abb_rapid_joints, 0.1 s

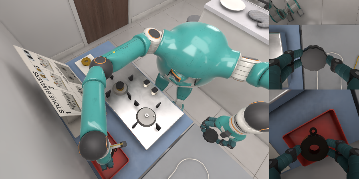R joints 124 53 -71 58 95 -103 -5, 653 -211 102, -1 0 -100, 79 62 -1, 48, tips 0 -33 145, 12 32 146, -12 33 147. L joints 153 74 -95 112 -58 90 128, 439 154 166, 0 0 -100, 50 87 0, 45, tips 0 32 145, 12 -30 146, -12 -31 146. Torso joints 329. Base. Camera 664 -113 721, -46 -15 -88, -38 92 4
T_ROB_R: MoveAbsJ [124.2,53.3,-71.5,57.8,94.9,-102.5,-4.8], vmax, fine, tool0;
T_ROB_R: g_MoveTo 48.5;
T_ROB_R: Set_thumb [0.0,-33.3,145.0];
T_ROB_R: Set_index [11.5,31.8,146.4];
T_ROB_R: Set_middle [-11.5,32.7,146.6];
T_ROB_L: MoveAbsJ [153.4,73.5,-95.3,112.2,-58.2,90.2,127.6], vmax, fine, tool0;
T_ROB_L: g_MoveTo 45.2;
T_ROB_L: Set_thumb [0.0,32.1,145.1];
T_ROB_L: Set_index [11.5,-29.7,146.3];
T_ROB_L: Set_middle [-11.5,-30.9,146.5];
Set_torso [329.1];
Set_base [0.0,0.0,0.0];

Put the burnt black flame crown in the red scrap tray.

T_ROB_R: MoveAbsJ [121.9,54.0,-71.1,60.5,94.1,-100.1,-3.6], vmax, fine, tool0;
T_ROB_R: g_MoveTo 33.6;
T_ROB_R: Set_thumb [0.0,-10.2,138.9];
T_ROB_R: Set_index [11.5,13.7,142.3];
T_ROB_R: Set_middle [-11.5,13.6,142.5];
T_ROB_L: MoveAbsJ [153.4,73.6,-95.3,112.3,-58.1,90.3,127.6], vmax, fine, tool0;
T_ROB_L: g_MoveTo 30.5;
T_ROB_L: Set_thumb [0.0,13.0,140.1];
T_ROB_L: Set_index [11.5,-15.9,142.3];
T_ROB_L: Set_middle [-11.5,-14.0,142.5];
Set_base [-0.1,0.0,0.0];
